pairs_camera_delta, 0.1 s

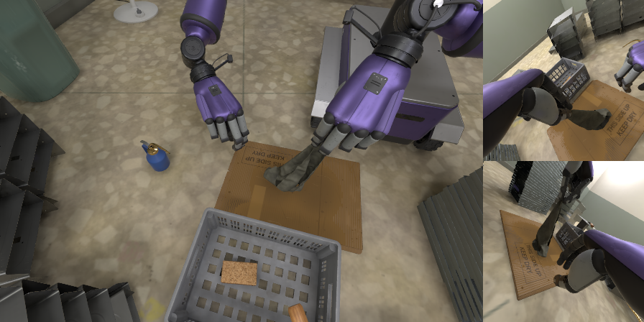R -26 -83 852, 16 74 66, 47 53 -71, 33, tips 27 52 218, 41 111 219, 11 112 219, -17 70 116, -37 68 104. L 233 -55 627, -8 51 85, 56 -69 47, 0, tips 27 -69 218, 41 -88 220, 11 -87 219, -18 -75 98, -39 -73 89. Camera 803, 0 -53 -85

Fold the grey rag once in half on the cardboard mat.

R: position x=+0 y=+0 z=+0 thumb thumb_x=+0 thumb_y=+0 thumb_z=+0 middle middle_x=+0 middle_y=+1 middle_z=+1 ring ring_x=+0 ring_y=+0 ring_z=+0 little little_x=+0 little_y=+0 little_z=+0 | L: position x=+33 y=+22 z=+29 rotation rx=-0.6 ry=-0.1 rz=-0.5 thumb thumb_x=+3 thumb_y=-27 thumb_z=-10 index index_x=-4 index_y=+13 index_z=-5 middle middle_x=-2 middle_y=+12 middle_z=-6 ring ring_x=+0 ring_y=+0 ring_z=-1 little little_x=+1 little_y=+1 little_z=+0
